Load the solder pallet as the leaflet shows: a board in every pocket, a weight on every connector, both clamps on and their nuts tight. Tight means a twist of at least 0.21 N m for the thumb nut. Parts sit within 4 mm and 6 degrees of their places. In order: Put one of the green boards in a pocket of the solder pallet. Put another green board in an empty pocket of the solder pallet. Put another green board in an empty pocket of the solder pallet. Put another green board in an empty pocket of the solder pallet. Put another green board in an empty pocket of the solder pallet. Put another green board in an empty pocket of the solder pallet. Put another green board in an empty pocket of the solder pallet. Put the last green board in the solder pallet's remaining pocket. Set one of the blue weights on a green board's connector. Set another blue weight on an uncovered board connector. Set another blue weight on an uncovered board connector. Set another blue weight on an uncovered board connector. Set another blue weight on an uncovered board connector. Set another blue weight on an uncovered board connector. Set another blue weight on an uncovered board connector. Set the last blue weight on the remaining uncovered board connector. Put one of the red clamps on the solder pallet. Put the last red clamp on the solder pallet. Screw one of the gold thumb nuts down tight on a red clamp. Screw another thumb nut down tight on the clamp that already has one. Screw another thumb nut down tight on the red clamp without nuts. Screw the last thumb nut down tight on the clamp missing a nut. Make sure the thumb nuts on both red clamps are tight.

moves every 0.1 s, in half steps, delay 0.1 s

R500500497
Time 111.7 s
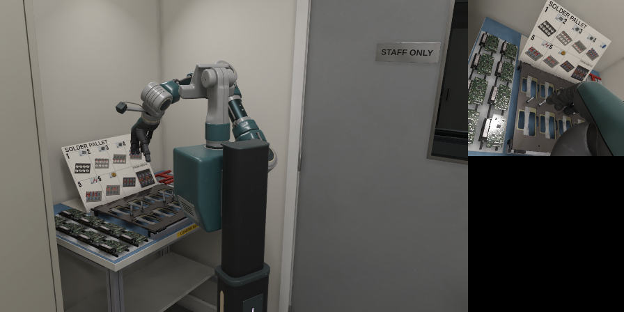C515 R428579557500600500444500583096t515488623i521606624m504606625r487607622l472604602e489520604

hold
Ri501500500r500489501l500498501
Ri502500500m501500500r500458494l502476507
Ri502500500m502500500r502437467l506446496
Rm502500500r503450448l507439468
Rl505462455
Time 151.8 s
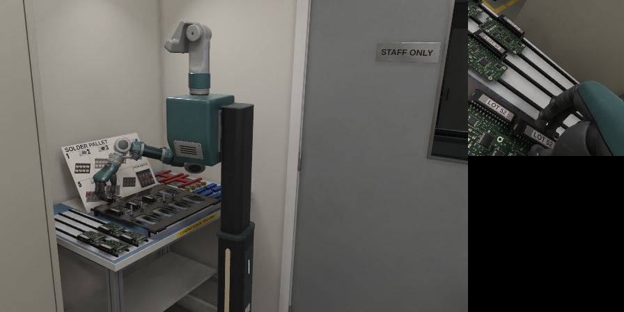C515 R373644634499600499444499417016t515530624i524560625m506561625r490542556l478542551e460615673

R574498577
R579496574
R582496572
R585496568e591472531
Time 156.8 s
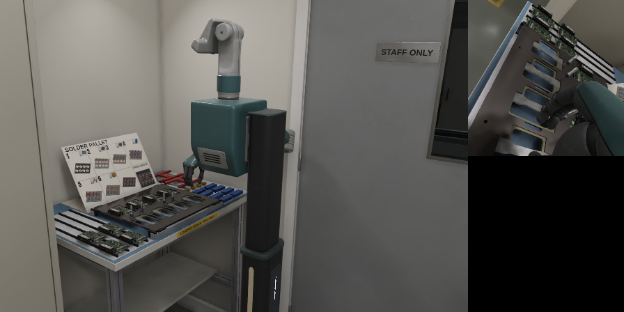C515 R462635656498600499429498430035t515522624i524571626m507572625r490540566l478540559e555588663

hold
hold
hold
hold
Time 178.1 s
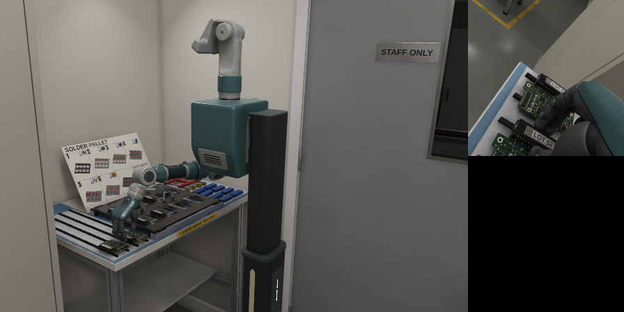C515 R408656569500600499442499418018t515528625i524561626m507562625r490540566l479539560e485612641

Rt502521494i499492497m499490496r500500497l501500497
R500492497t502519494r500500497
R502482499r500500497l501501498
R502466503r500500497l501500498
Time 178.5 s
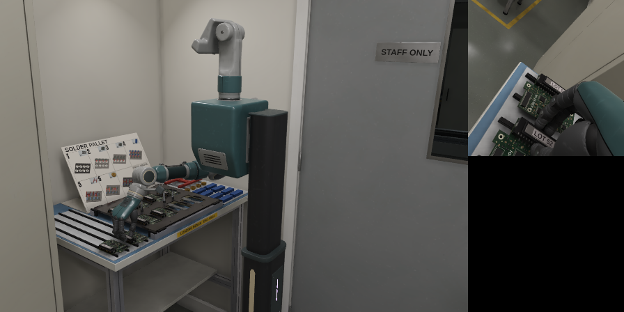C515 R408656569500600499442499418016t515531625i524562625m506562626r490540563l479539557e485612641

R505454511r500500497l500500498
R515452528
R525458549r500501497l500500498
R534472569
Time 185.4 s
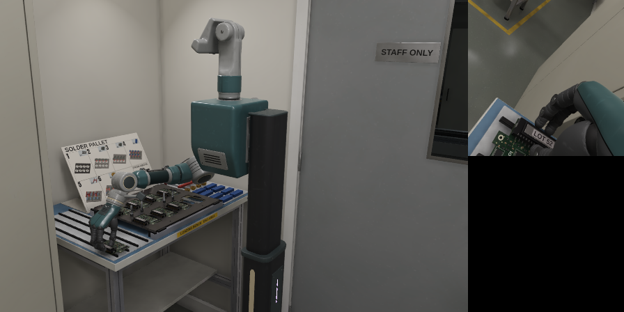C515 R396656550500600499446499416018t515530625i524563626m506563626r490540566l478539560e470611625

Rt500507498i499497499m500496498
Rt501515496i499495498m500494497r500500497l501501498
Rt502521494i498494497m500491497l501501497
Rt502519494r500500497
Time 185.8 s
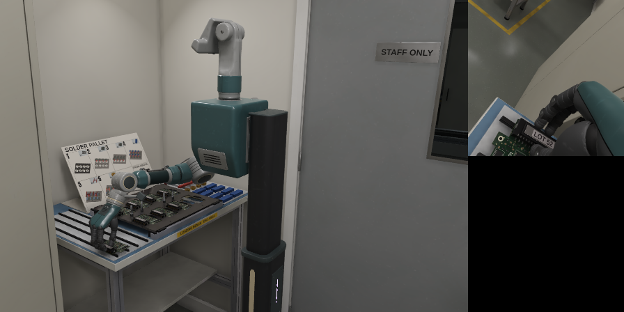C515 R396656550500600499446500416016t515531625i524562625m506562625r490540564l479539558e470611625

R500498497i499492497r500500497l501500498
R500492497i499491497m499490496r500500497l501500498
R502480499r500500497l500500498
R507464510
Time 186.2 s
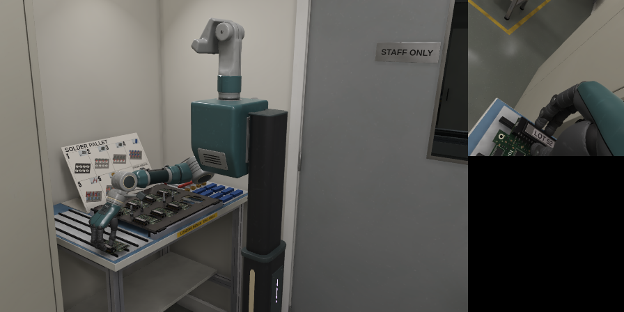C515 R396655550500600500446500416016t515531624i524562625m506562626r490540561l479540555e470611625

R515454524r500501497l500500498
R529458551
R541470576r500501498l500501498
R549482590
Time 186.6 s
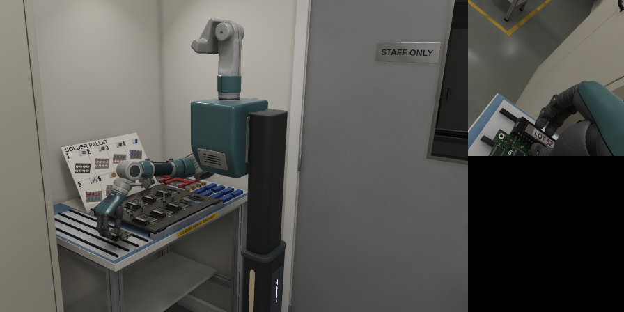C515 R400647558500600500446500416016t516531624i524562625m506562626r490541558l479540553e472609632

R553492592500500500500r499501498l500501498e566484576
R553496592
R550496592
R550498592t501518494r500502499l500501500
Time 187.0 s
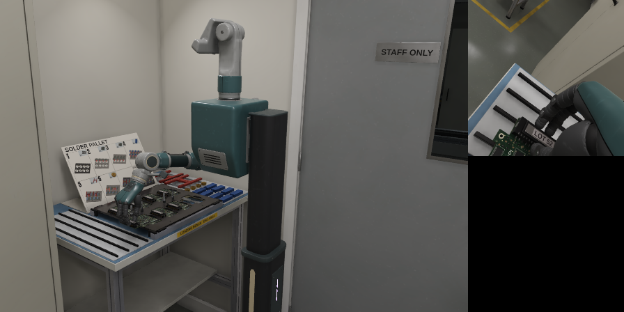C515 R411645579499600499445499416016t516531624i524562625m506562626r490542556l478541551e486606648

R551498593502502499500
R553498592
R550496592
R550496592
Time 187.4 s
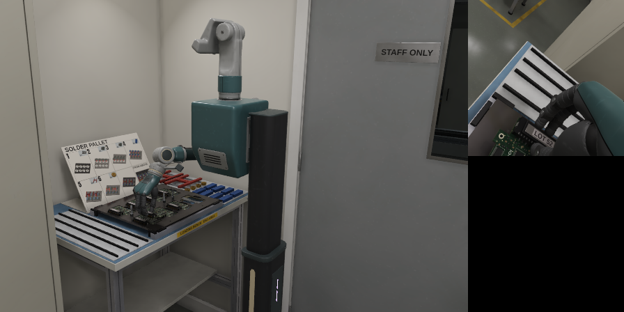C515 R422644600499600500445499417016t515531624i524562625m506562626r490543555l478542551e504601660

R551496593
R551498593499502498500
R551498593
R551496593
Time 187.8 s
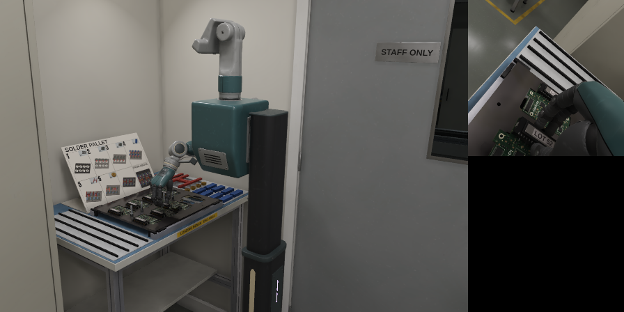C515 R433643621499600499444498417016t515531624i524562625m506562626r490543555l478542551e521593667

R550496592502500499500
R550498592
R550502592
R548512586
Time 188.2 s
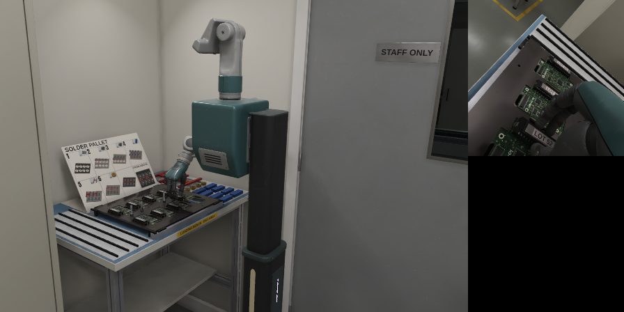C515 R444643642499600499444499417016t515531624i524562625m506562626r490543555l478542551e535584670

R542524573
R525530546
R511530519
R504518502
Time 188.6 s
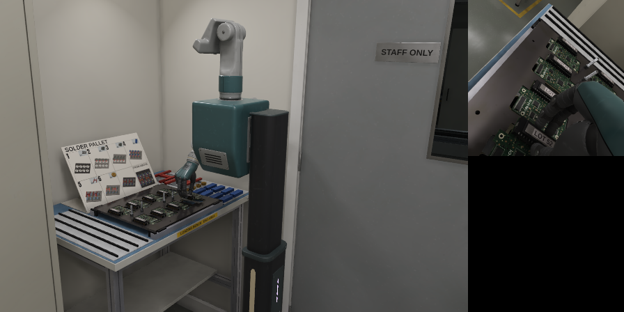C515 R451648655499600499444498417016t515531624i524562625m506562626r490543555l478542551e542581670

Rt500517494
hold
hold
hold
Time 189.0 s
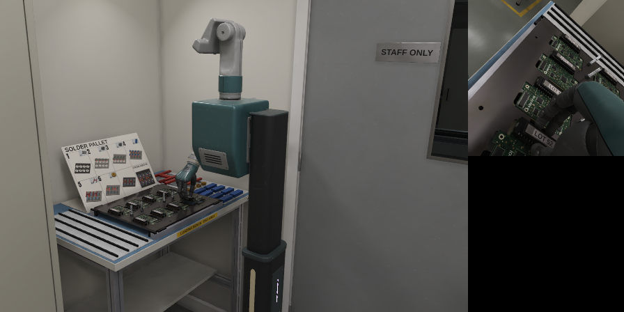C515 R452650656499600499444499417016t515531624i524562625m506562626r490543555l478542551e542581669

Re504510495
R499498498e505530487
Re505542479
Re504546475
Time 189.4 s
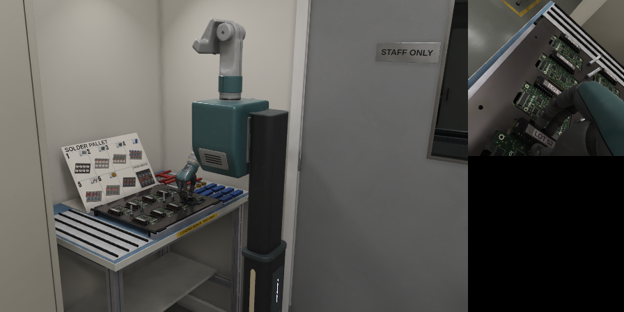C515 R452650656499600499444499417016t515531624i523562625m506562626r490543555l478542551e542584668

Re503548473
R499500496e501552470
Re496556466
R498498497e493556463
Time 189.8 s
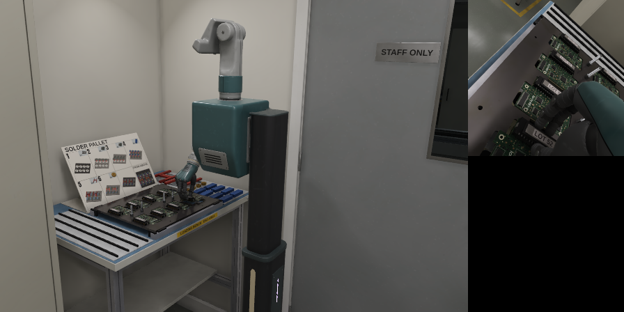C515 R452650656499600499444498417016t515531624i523562625m506562626r490543555l478542551e543595662

R499498498e488558459
Re485558454
R500498497502500499500e479558453
Re474556452
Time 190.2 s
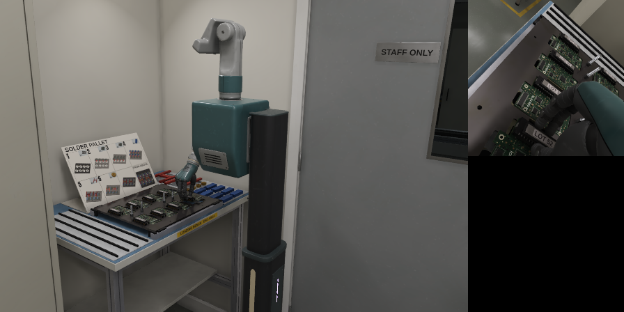C515 R452650656499600499444498418016t515531624i523562625m506562626r490543555l478542551e540607653

Re480538465
hold
hold
hold
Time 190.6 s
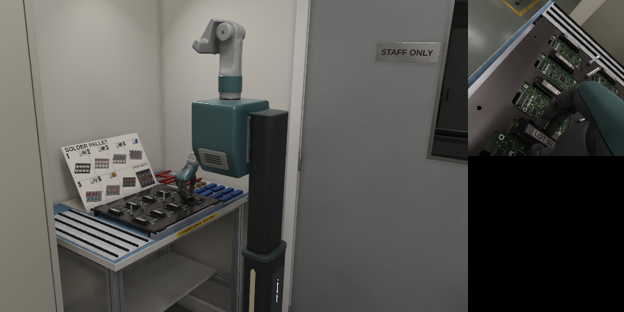C515 R452650656499600499444499417016t515531624i523562625m506562626r490543555l478542551e537615646

R502506496501500502500
R504512495501500504500
R504514495
R502510496
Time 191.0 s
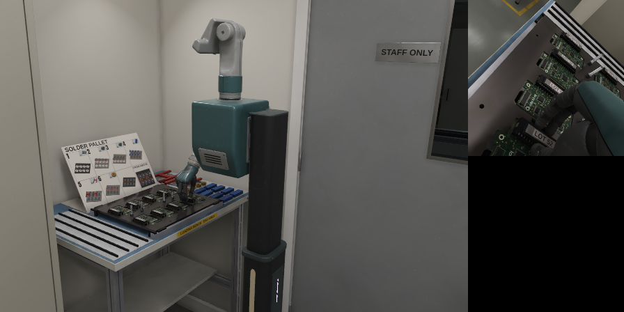C515 R452652655497600499444498417016t515531624i523562625m506562626r490543555l478542551e538615645

hold
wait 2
R500502497t500509498i500496499m500495498
Rt501500500i500499500m500499500
Rt500499500i500501500m500501500
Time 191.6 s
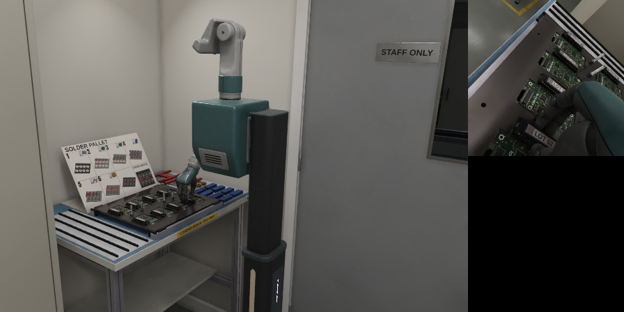C515 R452653655497600499444498418017t515530625i524562625m506562626r490543555l478542551e538616645

Rt500499500i500502500m500502500
R502500499t500499500i500503500m500503500
R500496497t500497500i500503500m500503500
R500488497t500491500i500508500m500508500r500498504l501498502
R500478500t500487500i500512500m500512500l500499503
R505468514500506500500t500490500r500498507l501498505
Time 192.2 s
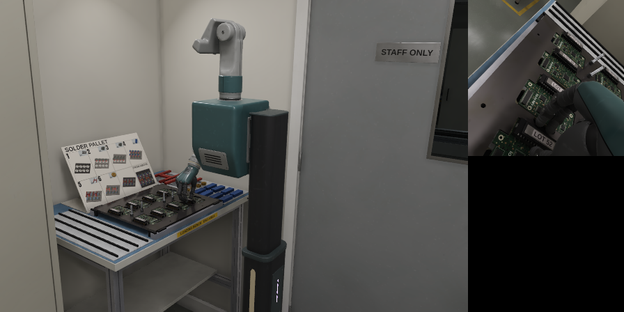C515 R452652655497600499444498417027t515526625i524567625m506567626r490543556l478541552e538616645

R512464531500516500500t500495500i500505500r500500504l500500504
R519474555500536500500r500500504l500500502
R525490573498556501500r500500502l500500502
R530502584497566500500r500500502e533502484
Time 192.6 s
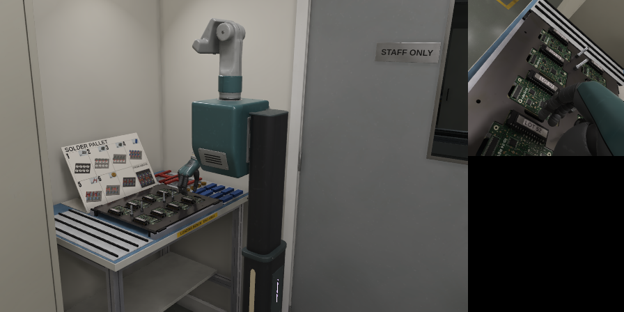C515 R454646662497600499433498426046t515516625i524577625m506577626r490541563l478540557e541613647

R530506587499568498500r500500502
R528508585502570499500m501500500l501500501
R528508585502570499500r500499501
R530510587502570499500r500499501
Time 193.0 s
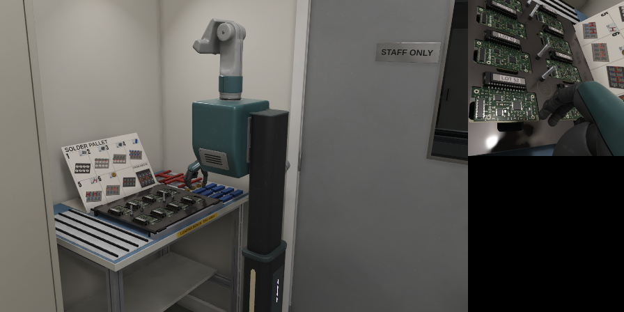C515 R461647682497600498405497468046t515516625i524577625m506577626r490541565l478540558e547614644

R528510588502570499500l500499501
R527510586502570499500
R526510585502570499500
R527512584502564499500
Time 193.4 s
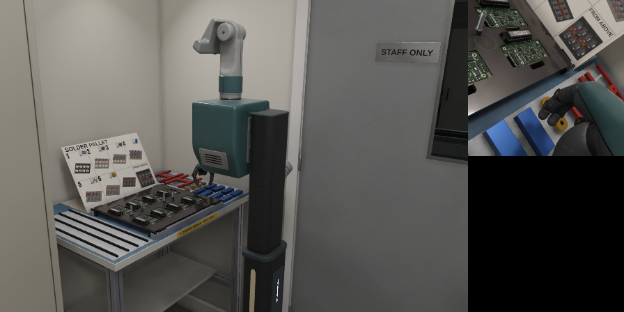C515 R467649701497600498402498520046t515516625i524577625m507577626r490540566l479539559e549615641

R524514576502554499500
R518516556502534499500
R510516532502514499500
R504508512
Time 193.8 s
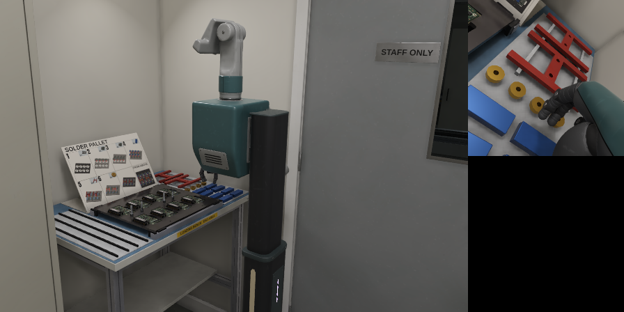C515 R472653717498600498417499555046t515516625i524577625m507577626r490540566l478539559e545616642

hold
hold
hold
R499516496t500503500i500497500m500496500e491508494
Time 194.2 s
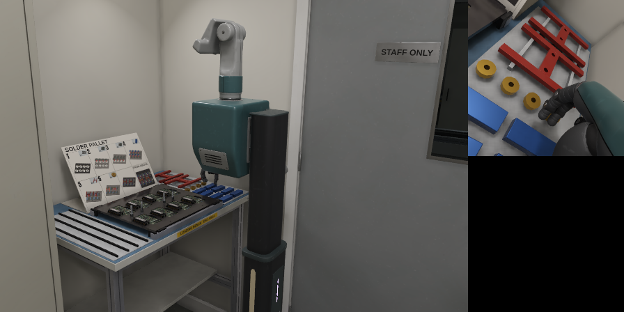C515 R472654719498600499418499557046t515516625i524577625m507577626r490540566l478539559e544616643

R499530496t500505500i500495500m500494500
R500526497t500505500i500495500m500494500
R500514497t500505500i500495500m500494500
R500506497t500505500i500495500m500494500
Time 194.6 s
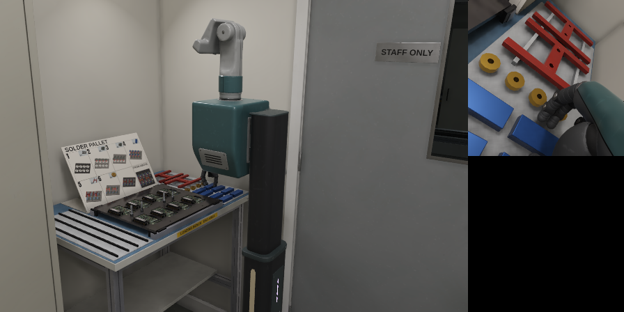C515 R472659719498600499418499557037t515520625i524573625m507572626r490540566l478539559e543617641

R500500497500502500500t500505500i500495500m500494500
R500498497t500505500i500495500m500494500
Rt500501500i500495500m500499499
Rt500502500i500499500m500497499
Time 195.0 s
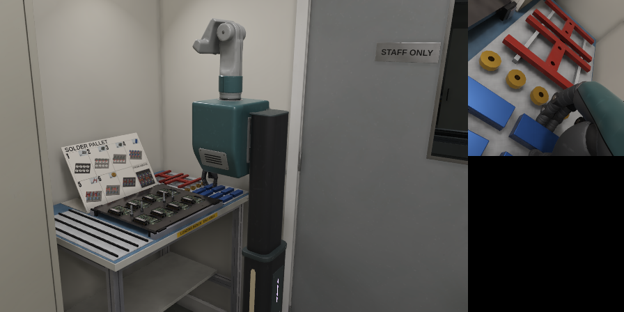C515 R472660719498600499418499557027t515524625i524567625m507566626r490540566l478539559e542618641

Rt500509498i499498499m499495498r500500499
Rt501516496i499495498m499492497r500500497l501501498
R500496497t502520494i499492497m499490496
R500488497i499492498r500500497l501501497
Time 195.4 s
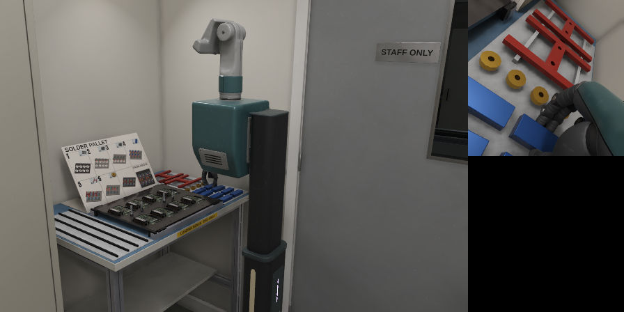C515 R472660719498600499418499557025t515525625i523566625m506565626r490540565l479539559e542618641

R500476497t501518495r500500497
R498456494500498500500r500500497l500500498
R494440487500494500500r500500497l500500498
R478432472500488500500
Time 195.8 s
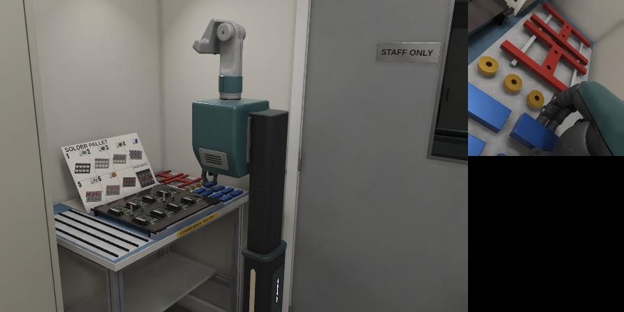C515 R472655719498600499418499557024t515526624i523566625m506565626r490540561l479540556e543617642

R462436453500482500500r500501497l500501498
R445452436500474500500
R434470424500466500500r500501498l500501498
R428482416500462500500
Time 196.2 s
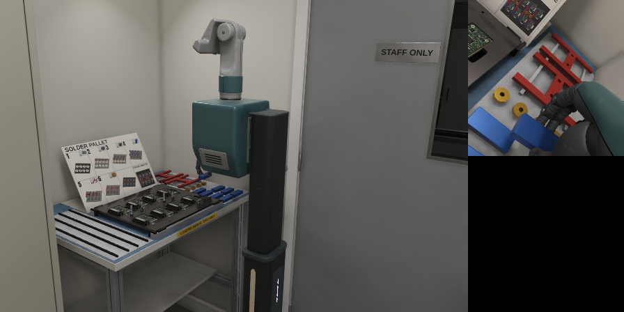C515 R465642710498600499411499545024t515526624i523566625m506565626r490541558l478541553e544615644

R426488413498462501500r500501498l500501498e467508501
R424492414498462501500
R424492414498460501500
R427492414500460500500t500518495r499502499
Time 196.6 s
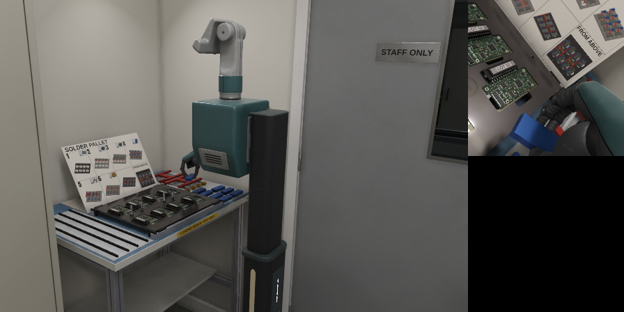C515 R448639692499600499402499518024t515526624i523566625m506565626r490542556l478542551e537616645

R427492414500462500500
R427492414498462501500
R426492413500462503500e437508498
R426492413500462503500e431508495
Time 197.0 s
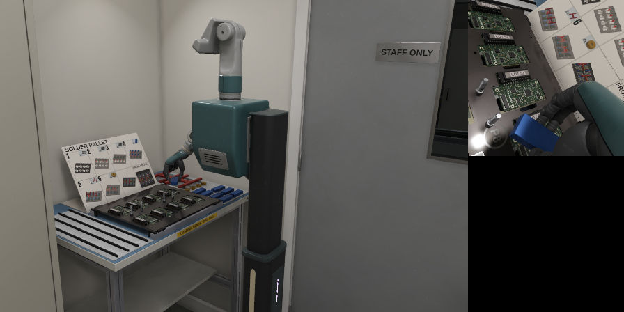C515 R432638674499600499401499489024t515526624i523566625m506565626r490543556l478542551e526617646

R426490413500462500500e426502496
R427490414500462500500
R426492415500462500500
R427494414498462501500
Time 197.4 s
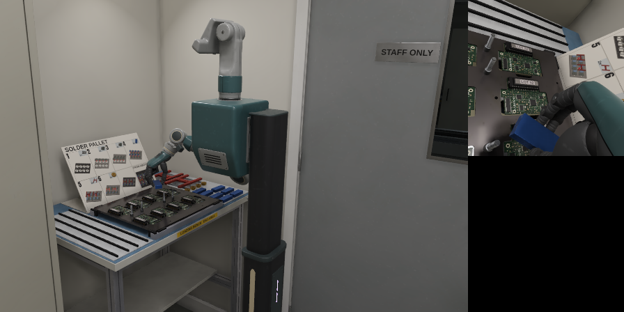C515 R416636655499600499408499461024t515526624i523566625m506565626r490543556l478542551e511617645

R427492414498462501500
R427492414500462500500
R426492415501462502500
R429502418501464502500
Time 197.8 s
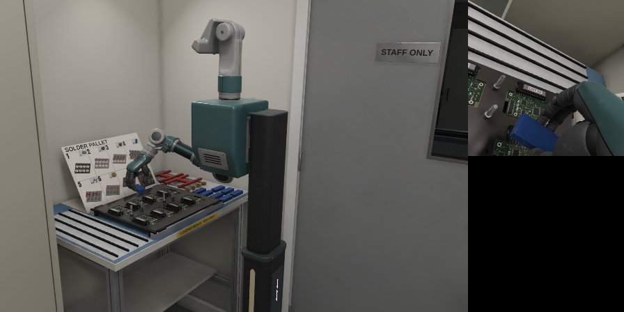C515 R400635637500600499423499436024t515526624i523566625m506565626r490543556l478542551e493615642

R436514423500466500500
R448534437498474501500e446478482
R462550453500484503500
R483550476
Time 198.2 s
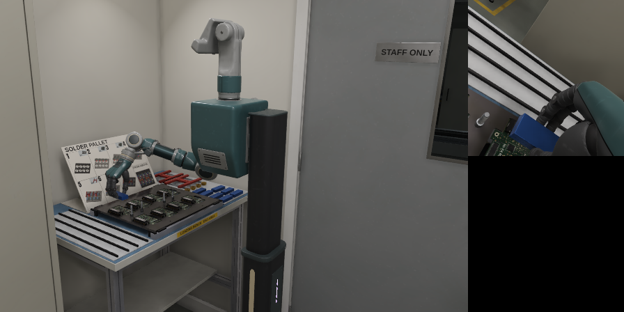C515 R386638621500600499441499419024t515526624i523566625m506565626r490543556l478542551e477610637

R495538489500498500500
R499520496
R500506497
hold
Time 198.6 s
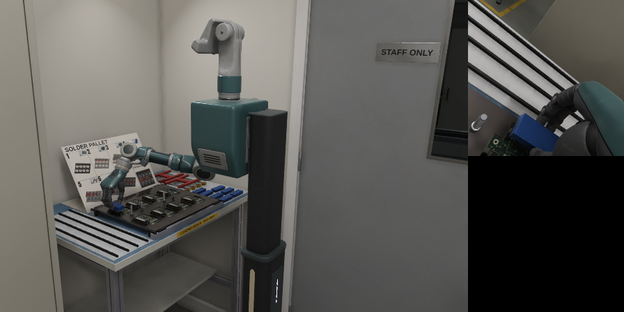C515 R383646618500600499444499417024t515526624i523566625m506565626r490543556l478542551e475610634

hold
R500504497500498503500
R502512496498496504500
R502514496
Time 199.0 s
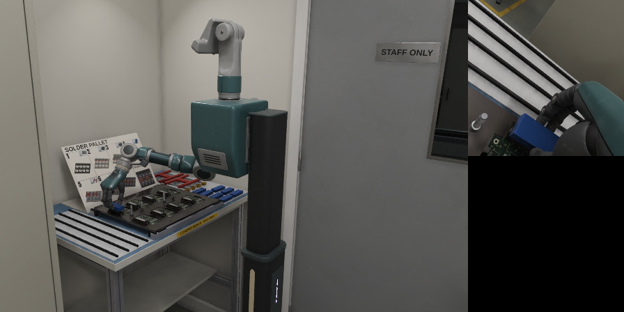C515 R383647618499600499445498417024t515526624i523566625m506565626r490543556l478542551e475611634

R500510497
R500506497
R502504496
R502502496
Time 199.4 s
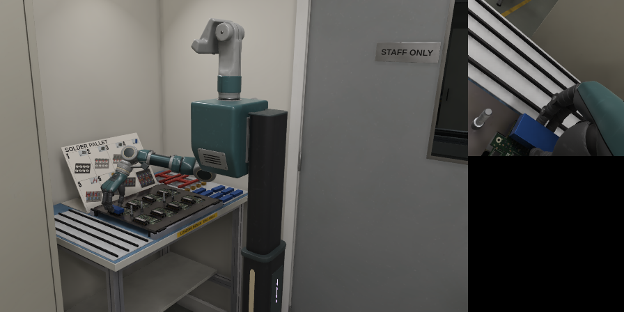C515 R383650618498600498446497416024t515526624i523566625m506565626r490543556l478542551e476611634

hold
R502500499
Ri499491497m500490497
hold
R500498497
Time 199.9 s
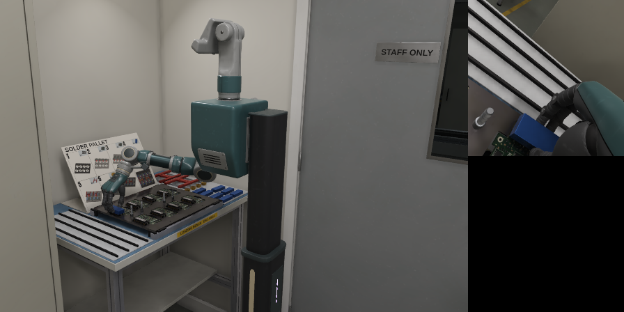C515 R383650618498600498446497416024t515526624i523566625m506565626r490543556l478542551e476611634

Rt500509498i500496499m500495498
R500500497t501500500i500500501m499500500
Rt500499500i500501500m500501500
Rt500499500i500502500m500502500
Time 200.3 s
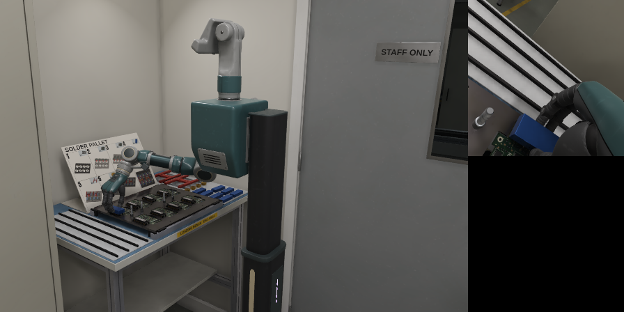C515 R383650618498600498446497416026t514525625i524566625m506566626r490543556l478542551e476611634

Rt500499500i500502500m500502500
R500496497t500498500i500503500m500503500
R500490497t500492500i500508500m500509499r500498504l501498502
R500482497i500508500m500509499l500499502
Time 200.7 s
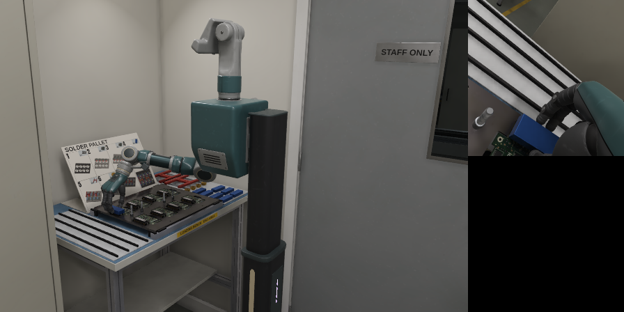C515 R383650618498600498446497416032t514523625i524569625m506569626r490543556l478542551e476611634

R506468501i500506500r500498507l501498505
R513448508500504500500r500500504l500499504
R529442524500510500500i500501500r500500504
R550452543500518500500l500500502
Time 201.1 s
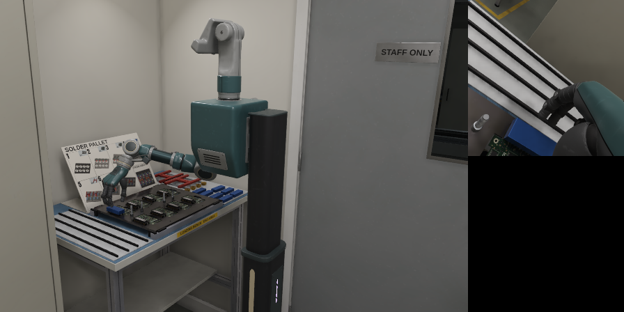C515 R385641620498600498444497417046t514516625i524577625m506577625r490541562l478540556e477611636

R566470559499526498500r500500502
R575486567499534498500r500500502l501500502
R578498569499538498500
R580502571502540499500r500499501
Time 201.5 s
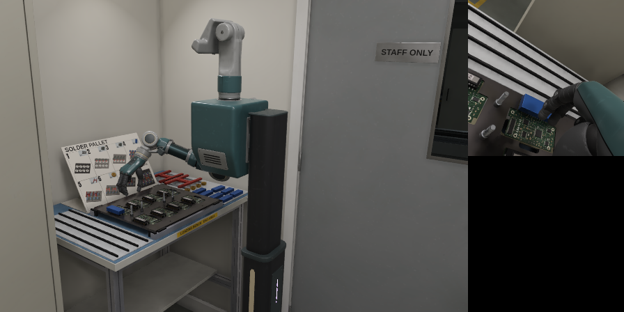C515 R400636633498600498427497431046t514516625i524577625m506578625r490541565l479539558e491613643

R581502573502540499500r500499501l500500501
R580502571499540498500
R580504571499540498500
R580504571502538499500
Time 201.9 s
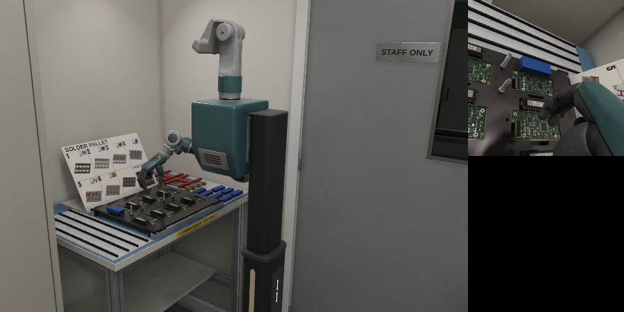C515 R417637650498600498410497456046t514516625i524577625m506578625r490540566l478539559e512616648

R581502573502538499500e583496500
R581502573500540497500
R580502571499540498500
R578502572500540500500
